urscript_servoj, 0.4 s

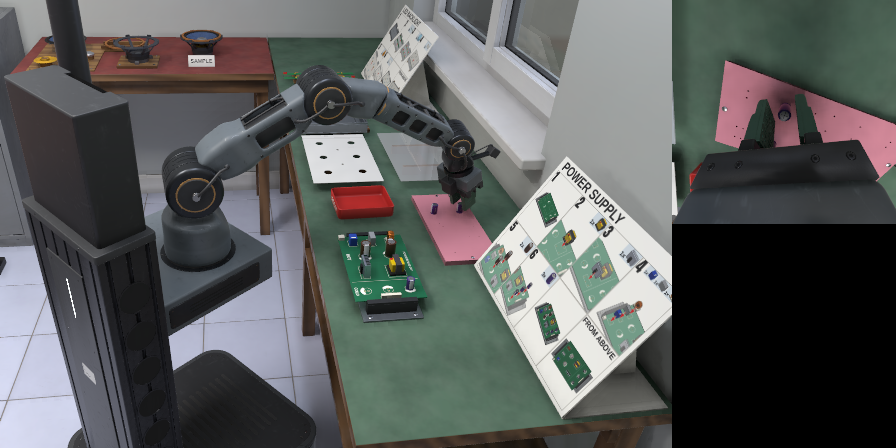R joints 30 52 66 10 43 -27, 629 -302 47, 34 -6 -94, -16 -99 0, 28. Torso joints 402. Base. Camera -571 -924 790, 64 55 -53, 67 -74 5
servoj([0.5243, 0.9064, 1.1566, 0.1822, 0.7513, -0.4749])
rq_move(178)
set_torso([0.402])
set_base([0.000, 0.000, 0.0000])

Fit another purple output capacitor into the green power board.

servoj([0.5242, 0.9189, 1.1607, 0.1855, 0.7348, -0.4800])
